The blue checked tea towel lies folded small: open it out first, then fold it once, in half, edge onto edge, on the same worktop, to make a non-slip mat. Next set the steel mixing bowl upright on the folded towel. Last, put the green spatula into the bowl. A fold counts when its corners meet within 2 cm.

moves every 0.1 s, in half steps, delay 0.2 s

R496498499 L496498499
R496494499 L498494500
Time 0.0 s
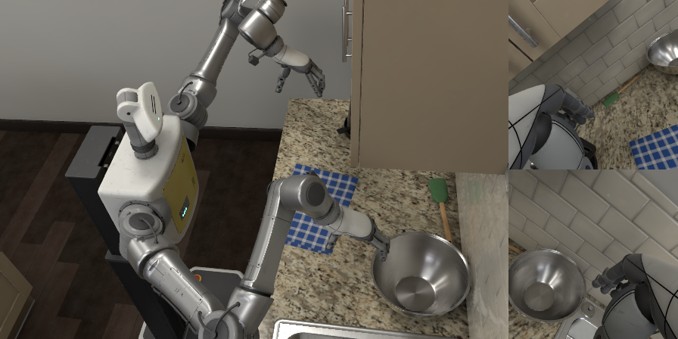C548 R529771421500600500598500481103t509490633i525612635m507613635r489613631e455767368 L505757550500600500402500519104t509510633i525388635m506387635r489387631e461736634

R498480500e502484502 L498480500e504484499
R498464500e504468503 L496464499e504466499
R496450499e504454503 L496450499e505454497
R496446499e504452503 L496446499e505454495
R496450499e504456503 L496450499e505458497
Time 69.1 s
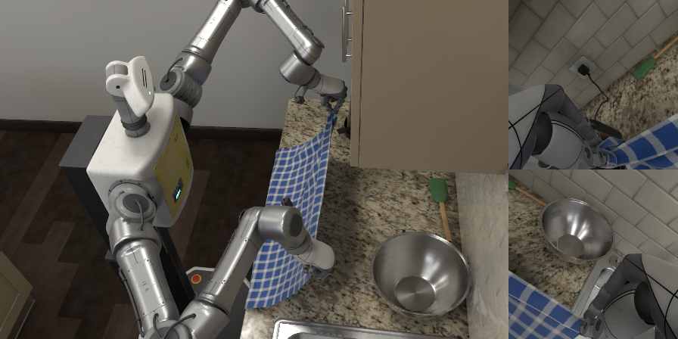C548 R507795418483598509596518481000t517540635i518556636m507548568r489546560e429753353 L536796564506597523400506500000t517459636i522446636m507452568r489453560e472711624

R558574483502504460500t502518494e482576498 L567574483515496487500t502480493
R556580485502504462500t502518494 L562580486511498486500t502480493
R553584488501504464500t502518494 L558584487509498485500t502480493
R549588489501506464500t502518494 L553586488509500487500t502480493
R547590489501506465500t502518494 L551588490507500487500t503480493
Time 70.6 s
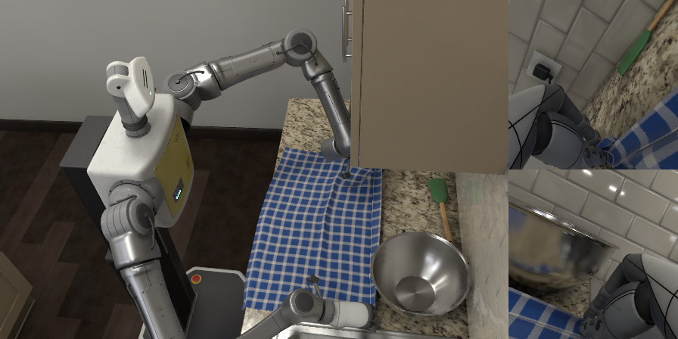C548 R541849411550586509585454473000t517540635i518556636m507548568r489546560e418812368 L572849556530587539405532502000t517459636i522446636m507452568r489453560e507746589

Rt502518494 Lt503480493
Rt502518494 Lt503480493
Rt502518494 Lt503480493
Rt502518494 Lt503479493
Rt502518494 Lt503479493
Rt502518494 Lt503480493
R496490501500500502500t502518494 L495494503t503480493
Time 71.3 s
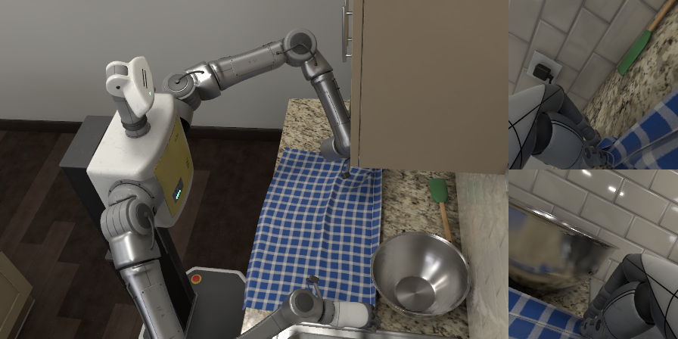C548 R542849411550586509585454473000t517540635i518556636m507548568r489546560e418812369 L572849556530587539405532502000t517459636i522446636m507452568r489453560e507746589

R483466503498500508500t502518494 L487478504500498502500t503480493
R470440506500498512500t502518494 L478460506501498506500t503479493
R464424507499496516500t502518494e516420458 L472448507500498508500t503479493
R466418507498496520500t502518494e524410460 L470442508498496508500t503480493
R478414506498498520500t502518494e531412467 L474438507498496510500t503480493
R491412504496498518500t502518494e537418477 L482438507498498510500t503480493
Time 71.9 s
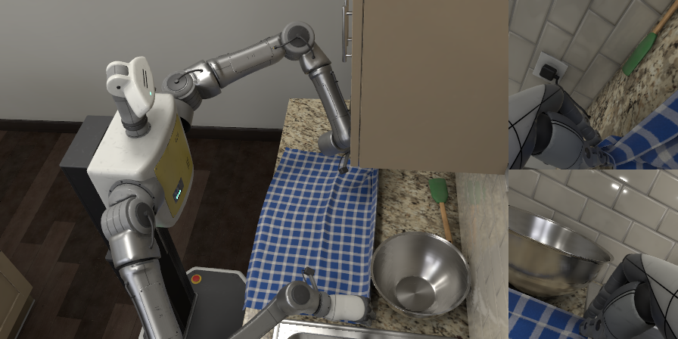C548 R536838412542590509589461475000t517540635i518556636m507548568r489546560e421797361 L567841557526588539404528501000t517459636i522446636m507452568r489453560e504737593

R504410503495498515500t502518494e542418484 L491436502498500508500t503479493
R512410502495498513500t502518494 L498434502496500507500t503480493
R518408500496498511500t502518494 L502432500496500507500t503480493
R518414500495498513500t502518494 L502434502496502507500t503480493
R508428502493498515500t502518494 L495440503494504509500t503480493
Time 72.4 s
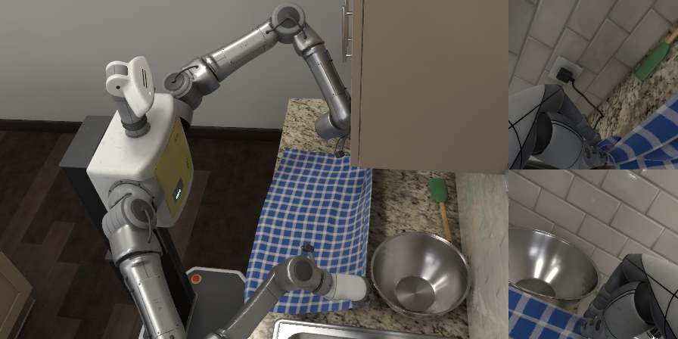C548 R536816413529595507593473477000t517540635i518555636m507548568r489546560e430778357 L564825558519591537402521499000t517459636i522446636m507452568r489453560e499725599

R489452506492498519500t502518494 L482448507492504511500t503480493
R461490511493500523500t502518494 L463466511487504512500t503480493
R442520513493500523500t502518494 L450482514485504511500t503480493
R440530513494498521500t502518494e498490498 L452492515488504510500t503480493
R453524509494498517500t502518494e504488501 L463494511491502506500t503480493
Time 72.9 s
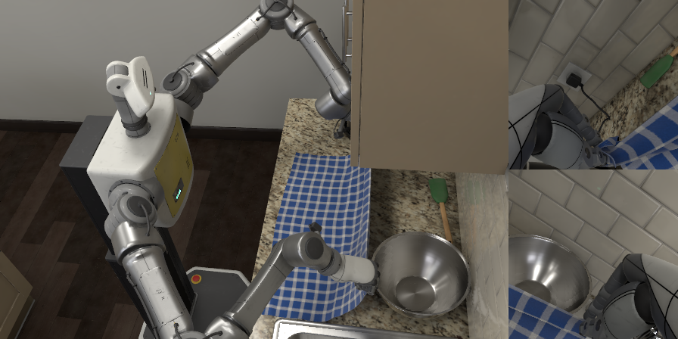C548 R532805414513599502597488479000t517540635i518555636m507548568r489546560e435768357 L560814559512595530401513501000t517459636i522446636m507452568r489453560e490719609

R477512504t502518494 L480496506t503480493
R494504501t502518494 Lt503480493
Rt502518494 L500500500500500502500t503480493
Rt502518494 Lt503480493
Rt502518494 Lt503480493
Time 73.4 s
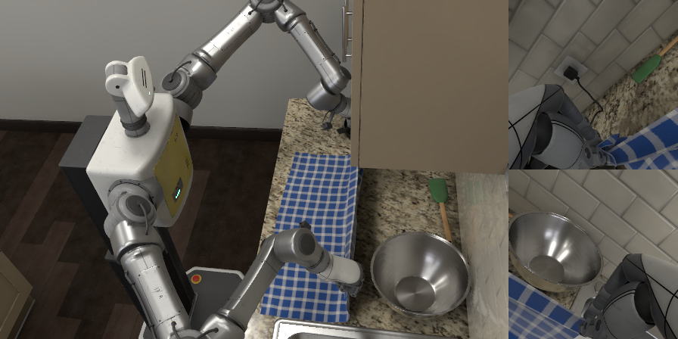C548 R525810415504600499598496480000t517540635i518555636m507548568r489546560e434766356 L554813561509597524400509501000t517459636i522446636m507452568r489453560e487718613

Rt502518494 L496496501t503480493
Rt502518494 Lt503480493
Rt502518494 Lt503480493
Rt502518494 Lt503480493
Rt502518494 Lt503480493
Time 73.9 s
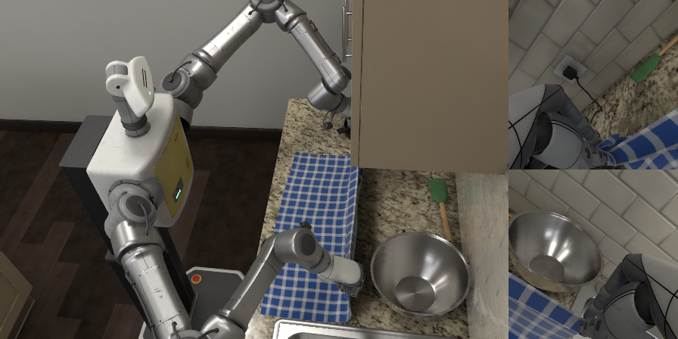C548 R525810415504600499598496480000t517540635i518555636m507548568r489546560e434766356 L554813561509597524400509501000t517459636i522446636m507452568r489453560e487718613

Rt502518494 Lt503480493
Rt502518494 Lt503480493
Rt502518494 Lt503480493
R494498501500500502500t502518494 L496498501t503480493
R475504505502500511500t502518494 L476502507497502505500t503480493
R449510512504500519500t502518494 L452504515492502511500t503480493
R429512516505500525500t502518494 L432508523487504516500t503480493
R421512519506500532500t502518494 L424510525486504518500t503480493e456500546
R421516519505500534500t502518494 L422514525486504518500t503480493e454500544
